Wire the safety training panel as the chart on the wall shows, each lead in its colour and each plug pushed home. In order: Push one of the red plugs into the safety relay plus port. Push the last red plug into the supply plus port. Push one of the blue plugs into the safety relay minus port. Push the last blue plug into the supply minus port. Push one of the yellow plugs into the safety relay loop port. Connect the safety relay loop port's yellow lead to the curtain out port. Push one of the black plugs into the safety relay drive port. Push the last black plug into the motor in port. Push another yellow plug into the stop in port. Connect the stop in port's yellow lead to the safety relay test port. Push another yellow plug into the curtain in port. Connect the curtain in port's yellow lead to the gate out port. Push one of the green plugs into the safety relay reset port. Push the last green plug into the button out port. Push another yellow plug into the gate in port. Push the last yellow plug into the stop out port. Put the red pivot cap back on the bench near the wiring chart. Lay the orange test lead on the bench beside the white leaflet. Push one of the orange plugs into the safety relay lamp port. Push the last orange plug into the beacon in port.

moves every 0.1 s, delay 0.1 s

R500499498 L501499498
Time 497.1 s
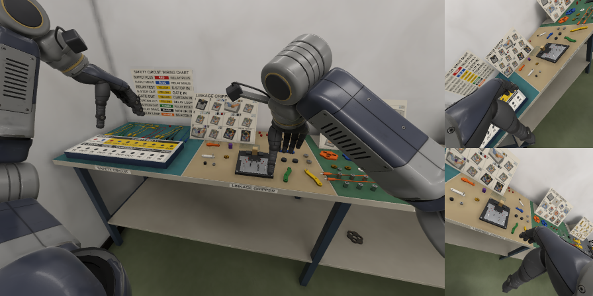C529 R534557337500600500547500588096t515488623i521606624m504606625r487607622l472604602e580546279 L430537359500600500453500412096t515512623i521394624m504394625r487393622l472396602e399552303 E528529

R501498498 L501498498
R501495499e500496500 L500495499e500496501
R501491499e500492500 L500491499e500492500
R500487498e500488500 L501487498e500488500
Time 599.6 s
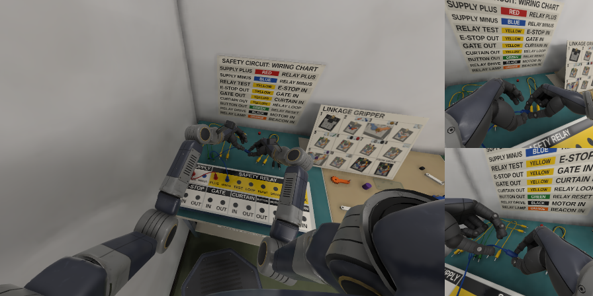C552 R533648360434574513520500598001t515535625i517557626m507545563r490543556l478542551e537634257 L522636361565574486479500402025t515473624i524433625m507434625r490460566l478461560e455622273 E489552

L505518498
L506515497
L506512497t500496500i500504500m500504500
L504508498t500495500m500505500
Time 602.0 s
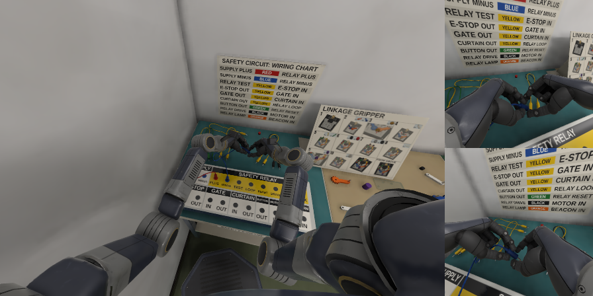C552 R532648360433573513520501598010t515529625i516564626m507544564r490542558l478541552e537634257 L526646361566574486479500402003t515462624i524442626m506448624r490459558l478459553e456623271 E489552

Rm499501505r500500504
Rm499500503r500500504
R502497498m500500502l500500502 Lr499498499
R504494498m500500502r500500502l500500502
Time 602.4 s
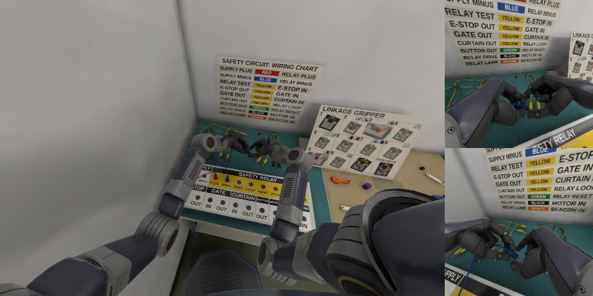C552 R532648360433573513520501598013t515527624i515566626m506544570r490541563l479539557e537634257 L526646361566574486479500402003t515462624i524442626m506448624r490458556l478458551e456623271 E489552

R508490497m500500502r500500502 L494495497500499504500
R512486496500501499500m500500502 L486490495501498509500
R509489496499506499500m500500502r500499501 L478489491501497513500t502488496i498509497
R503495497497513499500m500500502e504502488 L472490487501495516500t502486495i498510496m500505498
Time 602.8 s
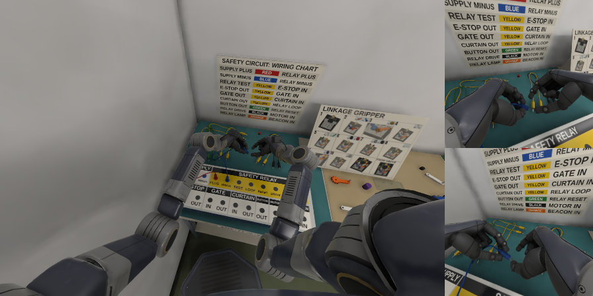C552 R537643359434574514522501598012t515527624i515566626m506544573r490541565l478539559e537634259 L522643360559580488482499402002t515462624i524442626m506448624r490457555l478458551e455624270 E489552

R502498497496516499500 L468491483501495518500t502484494i498511496
R503498497497517498500 L465492480501496518500i497511496m500506497
R506499498497517498500l500500501 L463494480501496518500
R507498498496517499500 L463496480501496518500
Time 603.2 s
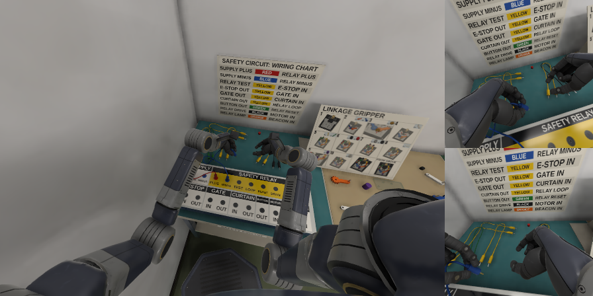C552 R539643359441576526545505589012t515527624i515566626m506543574r490540566l478539559e542635252 L506640353536593494490497401000t514461624i525442626m506450623r489457555l478458551e452627266 E489552

R509498498496517499500 L464498480501496518500
R511498498496517498500 L466501481501496518500
R513497498497517498500 L471503483501496518500
R515497498497517498500 L475505485500495518500
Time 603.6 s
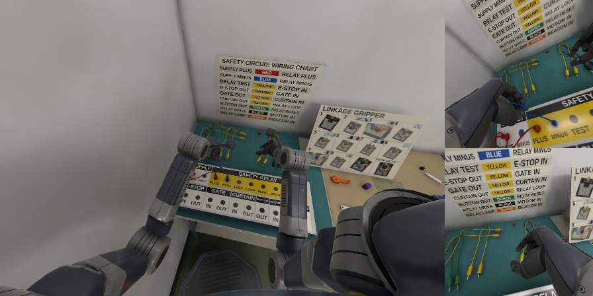C552 R544642359450579536567509574012t515527624i515566626m506543574r490540566l478539560e543635251 L490640345511599498498498400000t514461624i524442626m506450623r489457555l478458551e450629261 E489552

R517498498496517499500 L480509488500495518500
R518498498496517499500 L485512491501496518500
R519498499496517498500e476496513 L490518494501497514500t503486495i498511496m500503499
R520498499496517498500 L494524495500498508500t502490497i498509497m500502500
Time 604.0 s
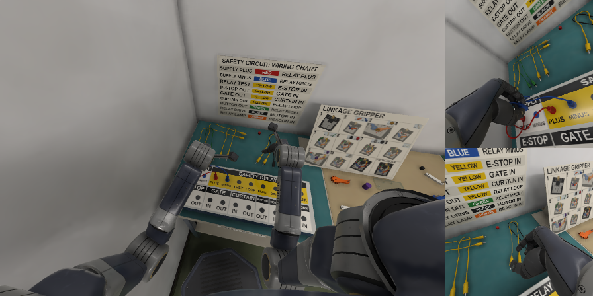C552 R551641359461582542582511556012t515527624i515566626m506543574r490540566l478539560e539634253 L481644341487599498505499400000t514461624i524442626m506450623r489457555l478458551e449630259 E489552

R520498498496517498500 L497524497500499504500
R521498498496517498500 L499519498t502489497m500502499
R520498499496517499500 L500511499
R520499499496517499500
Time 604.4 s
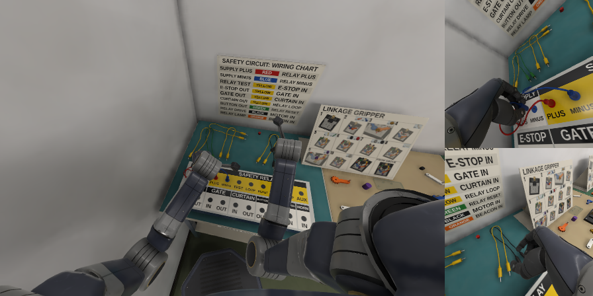C552 R561641359475585546594511532012t515527624i515566626m506543574r490540566l478539560e529632260 L480653340479598498507500400001t514462624i525442626m506450624r489457555l478458551e449631255 E489552

R520499499496517498500
R519500499496517498500
R518501500496517498500
R516502500496517498500
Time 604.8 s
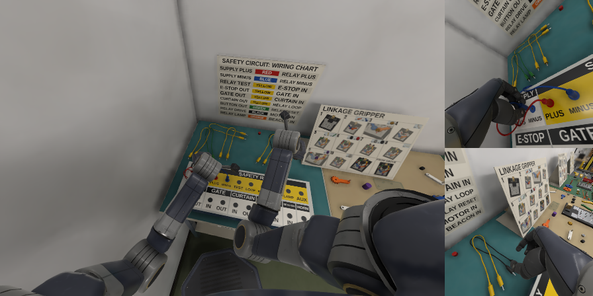C552 R571641359488588545599511505012t515527624i515566626m506543574r490540566l478539560e521627269 L480655340479598498507500400001t514461624i525442626m506449624r489457555l478458551e449631255 E489552

R514503499497517498500
R513504499497517498500
R511506499496517498500
R509508500496517499500
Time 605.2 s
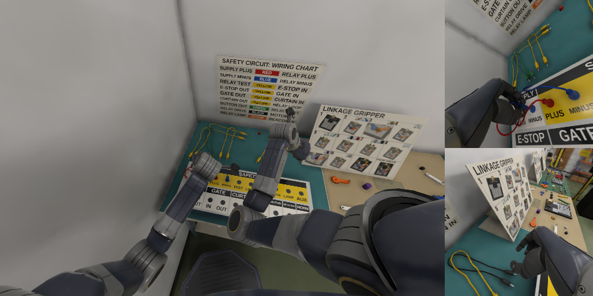C552 R579643359504591540597507475012t515527624i515566626m506543574r490540566l478539560e517622280 L480655340479598498507500400001t514461624i525442626m506449624r489457555l478458551e449631255 E489552

R506509500496516499500
R504511500496516498500
R503513500496517498500
R501515500497517498500
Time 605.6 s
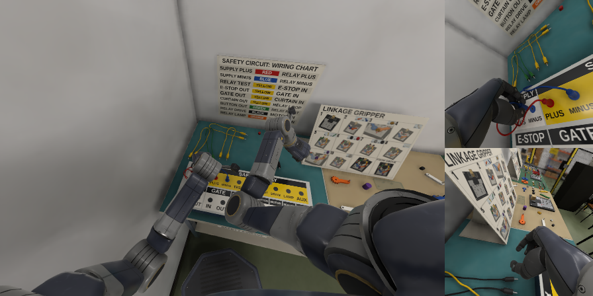C552 R582647359514593533589503454012t515527624i515566626m506543574r490540566l478539560e516618286 L480655340479598498507500400001t514461624i525442626m506449624r489457555l478458551e449631255 E489552

R500510499498511499500e499491513
hold
hold
hold
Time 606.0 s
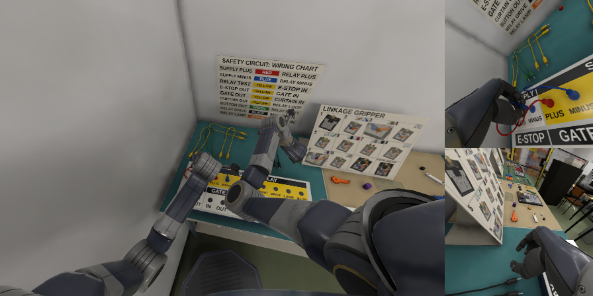C552 R583652359520594527580500440012t515527624i515566626m506543574r490540566l478539560e516615291 L480655340479598498507500400001t514461624i525442626m506449624r489457555l478458551e449631254 E489552

R500500499 L499501498500500497500
L499502498500500493500
L498502498500500492500
L498502497500500492500
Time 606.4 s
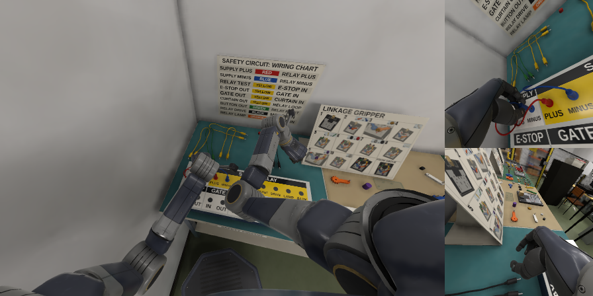C552 R583652359520594527580500440012t515527624i515566626m506543574r490540566l478539560e516615291 L480655339486599498507499400001t514461624i525442626m506449624r489457555l478458551e448632252 E489552

L499502497500500492500
L499501498500500493500
L498502499500500496500
L497503501
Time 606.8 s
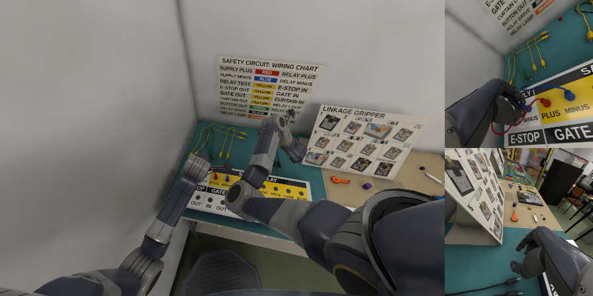C552 R583652359520594527580500440012t515527624i515566626m506543574r490540566l478539560e516615291 L480656339496600498506498400001t514461624i525442626m506449624r489457555l478458551e447633249 E489552

L496503501
L497502500
L498502499
L499503499
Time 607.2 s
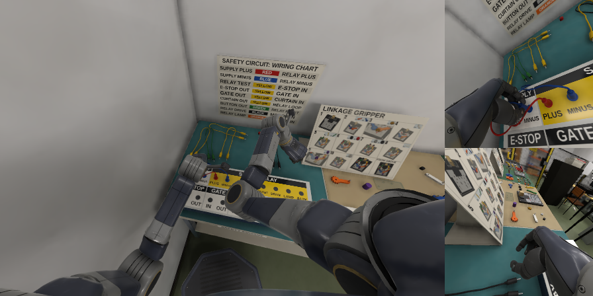C552 R583652359520594527580500440012t515527624i515566626m506543574r490540566l478539560e516615291 L478657340497600498506498400001t514461624i525442626m506449624r489457555l478458551e447633249 E489552

L500504498t502487495i497511496m500504498
L501504497t502485495i497512496
Lt503484494i497513496m499505498
L500504498
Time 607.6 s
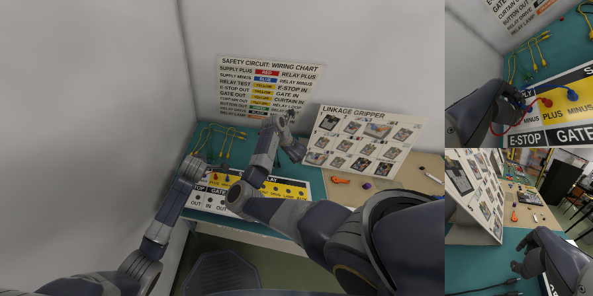C552 R583652359520594527580500440012t515527624i515566626m506543574r490540566l478539560e516615291 L479658340497600499506499400000t514461624i525442626m506450624r489457555l478458551e447633249 E489552

hold
R499499499
hold
L500499497
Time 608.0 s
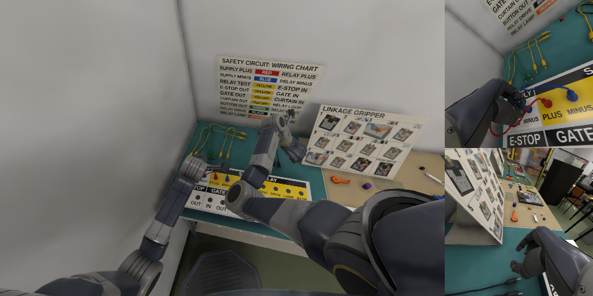C552 R582652359520594527580500440012t515527624i515566626m506543574r490540566l478539560e516615291 L479658340497600499506499400000t514460623i525442627m505451623r489457555l478458551e447633249 E489552

L500494498
L500493499
Lt503490497i497511496m501501500
hold
